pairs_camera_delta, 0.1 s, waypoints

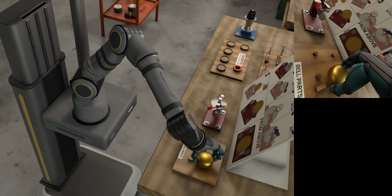R 183 189 984, -5 72 70, 98 -10 17, 52, tips 13 8 105, 18 72 106, 3 72 106. Base. Camera 855, 4 -72 -70

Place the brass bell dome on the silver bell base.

position x=+42 y=-121 z=+31 rotation rx=+0.3 ry=+0.1 rz=-0.1 grip=-14 thumb thumb_x=+1 thumb_y=+14 thumb_z=-1 index index_x=+0 index_y=-10 index_z=+0 middle middle_x=+0 middle_y=-5 middle_z=+0 | base forward=+1 left=-1 turn_left=+0.0
